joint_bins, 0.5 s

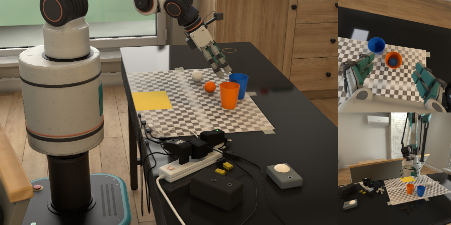R joints 38 21 148 20 62 142, 526 -292 863, 56 -5 -83, -9 -100 0, 110. Torso joints 4. Camera 93 -1889 1445, 15 90 -41, 99 -16 0

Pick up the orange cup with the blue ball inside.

123 150 142 124 127 134 185 128
